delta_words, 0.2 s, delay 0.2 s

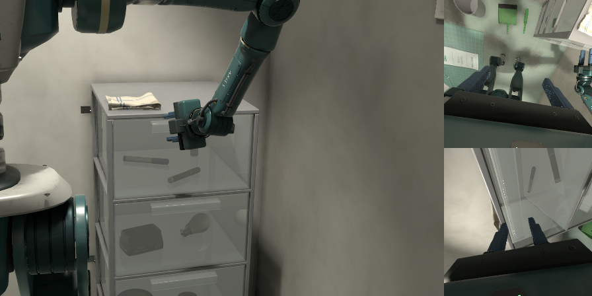R -110 378 1381, -52 30 80, 18 95 -25, 43. L -425 97 1192, 0 100 0, 95 0 31, 110. Camera 564, 1 29 96, 100 -4 0

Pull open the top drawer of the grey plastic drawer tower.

R left 2 away 8 tipaway 0 L right 0
